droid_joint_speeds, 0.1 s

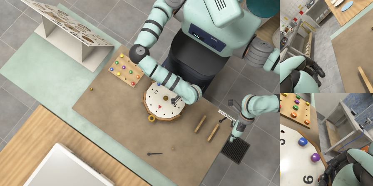R joints 102 20 -81 93 -118 142 -10, 352 4 55, 0 -1 -100, -62 -78 1, 7, tips 15 25 91, 15 50 92, 6 38 53. L joints 130 108 -114 141 -138 85 -124, 420 333 142, 0 0 -100, -94 -33 0, 24, tips 14 -14 90, 13 -65 92, 5 -36 62. Torso joints 194. Base. Camera 753 43 1289, -21 -13 -97, -57 82 1

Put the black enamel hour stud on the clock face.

[0.00, -0.01, -0.01, -0.01, 0.00, 0.00, 0.00, 1.00, -0.005, -0.025, 0.010, -0.005, 0.020, 0.010, 0.000, 0.000, 0.000, 0.00, 0.02, 0.00, 0.00, 0.00, -0.01, -0.01, 0.69, 0.000, 0.000, 0.000, 0.000, 0.000, 0.000, 0.000, 0.000, 0.000, 0.000, 0.000, 0.000, 0.00]
